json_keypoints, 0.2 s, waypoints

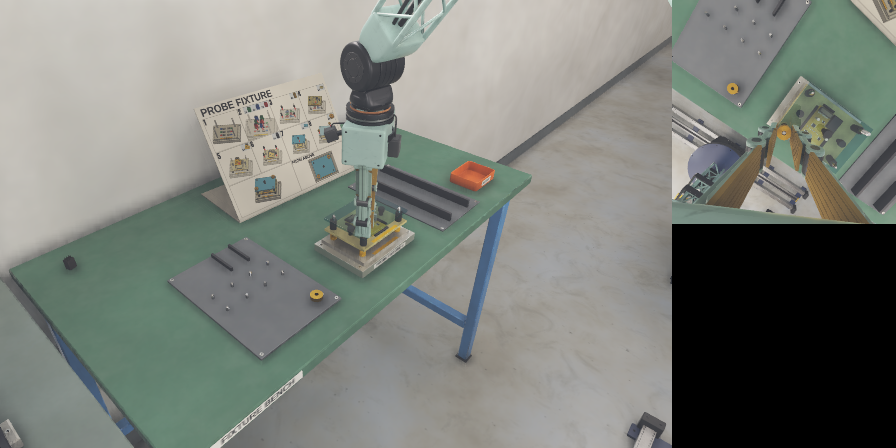R 806 -134 121, 0 -1 -100, 47 -88 0, 25. Base. Camera 277 534 710, 55 -60 -57, -73 -68 1
{"arm": {"points": [806.2, -133.0, 241.3, 795.2, -113.8, 121.2, 816.6, -153.5, 121.4]}, "base": [0.0, 0.0, 0.000]}

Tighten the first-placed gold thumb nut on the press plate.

{"arm": {"points": [806.3, -133.0, 240.3, 804.2, -118.0, 120.3, 809.1, -147.9, 120.3]}, "base": [0.0, -0.1, 0.000]}
